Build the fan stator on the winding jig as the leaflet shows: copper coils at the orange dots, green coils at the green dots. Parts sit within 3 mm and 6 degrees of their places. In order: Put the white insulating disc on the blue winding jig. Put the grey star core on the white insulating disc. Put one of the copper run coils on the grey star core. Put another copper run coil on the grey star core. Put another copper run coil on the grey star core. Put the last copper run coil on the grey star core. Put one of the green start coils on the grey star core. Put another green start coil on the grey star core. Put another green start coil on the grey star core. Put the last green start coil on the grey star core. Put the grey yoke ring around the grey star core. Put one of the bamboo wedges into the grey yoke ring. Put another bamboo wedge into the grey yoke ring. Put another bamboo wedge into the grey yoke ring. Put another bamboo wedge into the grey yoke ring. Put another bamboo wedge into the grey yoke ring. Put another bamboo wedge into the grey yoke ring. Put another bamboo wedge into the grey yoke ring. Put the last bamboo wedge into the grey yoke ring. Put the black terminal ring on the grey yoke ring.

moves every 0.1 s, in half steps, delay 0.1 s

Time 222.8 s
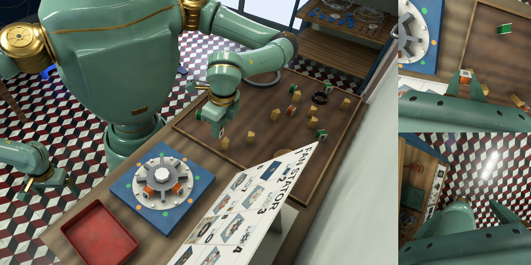C549 R385709361500600500400500502110e330607359 L513645376501600501559499581023e563607424

L400498470e442498421
L402498468
L400500466498502502500
L398502466498504500500
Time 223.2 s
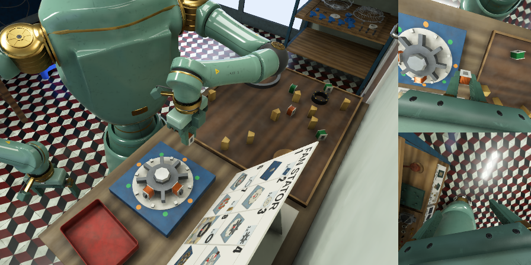C549 R385709361500600500400500502110e330607359 L491645369500600501561499580023e550605407

L401502470e423502442
L409502473500502502500
L419502475498502502500
L427504478498502502500
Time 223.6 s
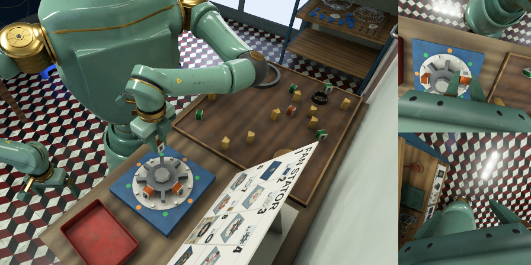C549 R385709361500600500400500502110e330607359 L474646363501600502562498579023e537605398

L439510483
L455518487500502502500
L476526493
L492530496
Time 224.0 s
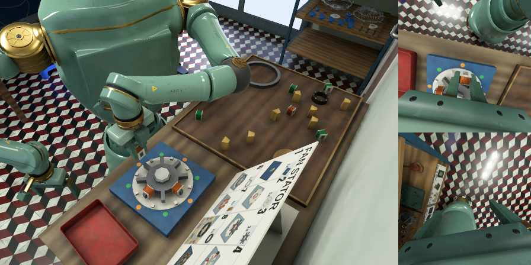C549 R385709361500600500400500502110e330607359 L462649360500600501563499578023e525607392

L500532498e498536504
L500530500e498534506
L500524500
L500516502
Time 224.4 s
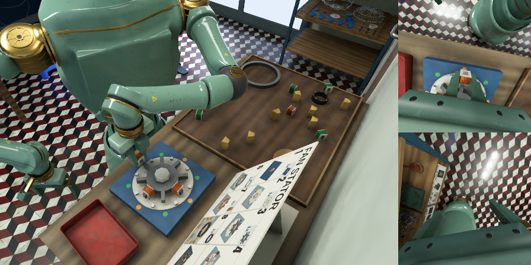C549 R385709361500600500400500502110e330607359 L462655359500600501563499578023e524613393

L502510502
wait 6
L500500500
L502500498
L502502498
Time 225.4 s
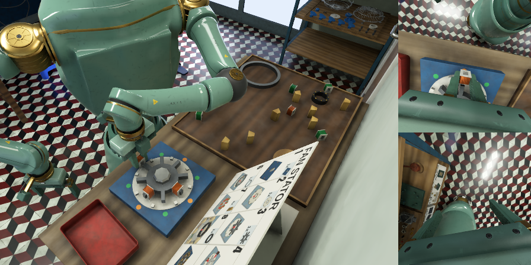C549 R385709361500600500400500502110e330607359 L462657359500600501563499578023e524615394

L502502498
hold
L502502498
hold
L504502498
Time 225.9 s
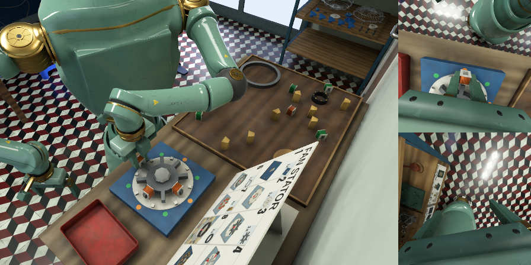C549 R385709361500600500400500502110e330607359 L463657359500600501563499578023e524615394

hold
hold
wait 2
L502502500
L502502498
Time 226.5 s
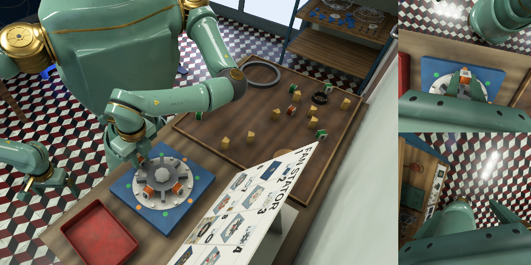C549 R385709361500600500400500502110e330607359 L463657359500600501563499578023e525615394

hold
L502500498
L504500498
hold
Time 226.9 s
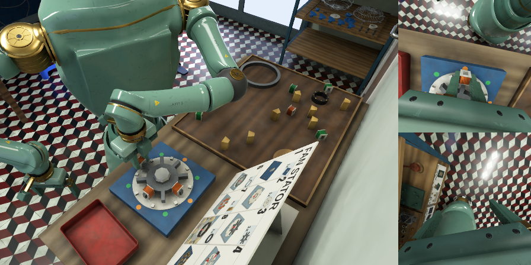C549 R385709361500600500400500502110e330607359 L463657358500600501563499578023e525615394

L502500500
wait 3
L502500500
hold
L502500500
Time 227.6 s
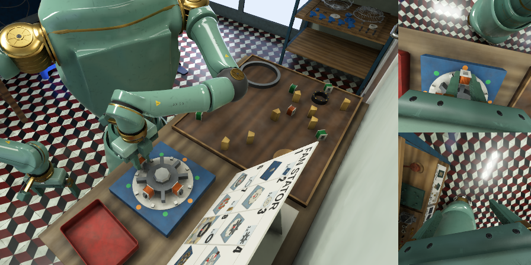C549 R385709361500600500400500502110e330607359 L464657358500600501563499578023e525615394

L502500500
L504500500
L504500500
L504500500
L504500498
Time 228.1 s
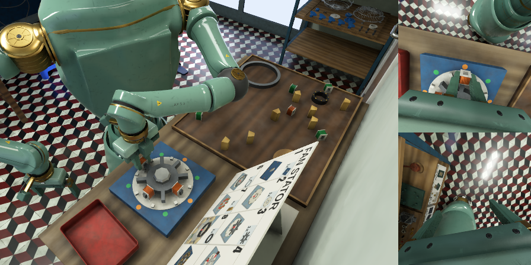C549 R385709361500600500400500502110e330607359 L464657358500600501563499578023e525615394

L506500496
L508500494
L508500494
L508500494
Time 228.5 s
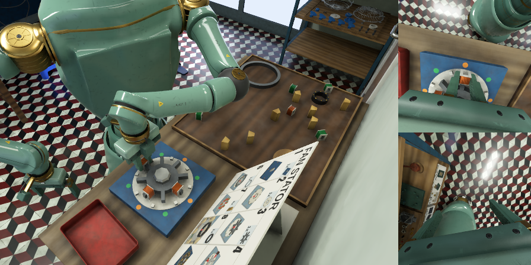C549 R385709361500600500400500502110e330607359 L466657357500600501563499578023e526615394

L508500494
L508500494
L508500494
L508500494
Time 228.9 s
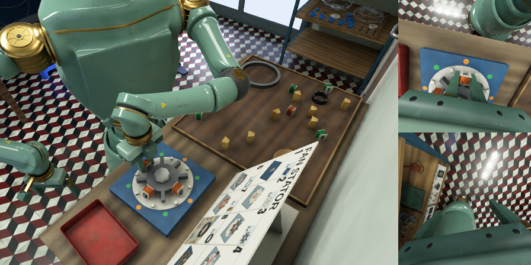C549 R385709361500600500400500502110e330607359 L467657356500600501563499578023e526615395

L506500494
L504500496
L504500498
L504500498
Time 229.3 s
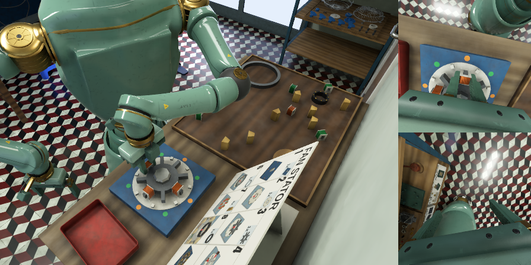C549 R385709361500600500400500502110e330607359 L469657354500600501563499578023e527615395

hold
L500500500
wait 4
L498500500
hold
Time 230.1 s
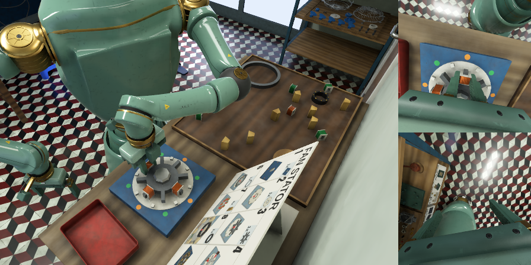C549 R385709361500600500400500502110e330607359 L469657354500600501563499578023e527615395

L498500500
L498500500
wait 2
L498500502
L496500502
L496500500
